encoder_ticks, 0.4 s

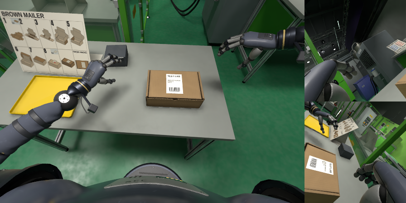R joints 89 69 -92 91 139 -51 -64, 554 -275 1022, 14 31 -94, 38 86 34, 80, tips 15 -1 125, 21 94 126, 4 95 126, -13 95 122, -27 96 107. L joints 2 57 -25 119 -68 -6 119, 529 191 957, 69 -43 -58, -49 31 -82, 79, tips 15 0 124, 24 -94 125, 7 -93 125, -10 -40 66, -22 -39 60. Torso joints 689. Camera 119 4 1386, 52 3 -85, 6 -100 0
3057,2836,1003,3081,3625,1466,1319,80,15,-1,125,21,94,126,4,95,126,-13,95,122,-27,96,107,2074,2693,1761,3398,1274,1980,3397,79,15,0,124,24,-94,125,7,-93,125,-10,-40,66,-22,-39,60,689

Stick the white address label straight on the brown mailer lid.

done
